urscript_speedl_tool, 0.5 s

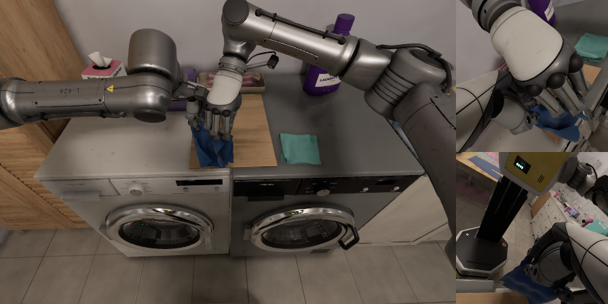R -5 395 405, -4 99 -11, -39 -12 -91, 0, tips 18 45 132, 25 61 135, 6 62 135, -12 59 132. L -79 396 435, -4 99 -10, -38 -11 -92, 0, tips 18 -46 132, 24 -61 135, 7 -62 135, -11 -59 132. Base. Head 0 49. Camera 553, 0 76 66, 100 0 0

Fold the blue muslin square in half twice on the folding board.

speedl(in_tool([0.013, 0.027, 0.010, -0.12, 0.08, -0.48]), a=5) # right
rq_move(255) # right
set_thumb([0.000, 0.000, 0.000]) # right
set_index([0.000, 0.000, 0.000]) # right
set_middle([0.000, -0.002, 0.000]) # right
set_ring([0.000, -0.002, 0.001]) # right
speedl(in_tool([0.019, 0.065, 0.016, -0.12, 0.07, -0.47]), a=5) # left
rq_move(255) # left
set_thumb([0.000, -0.002, 0.000]) # left
set_index([0.000, 0.000, 0.000]) # left
set_middle([0.000, 0.000, 0.000]) # left
set_ring([0.000, 0.002, -0.001]) # left
set_base([0.000, 0.000, 0.000])
set_head([0.00, 0.00])
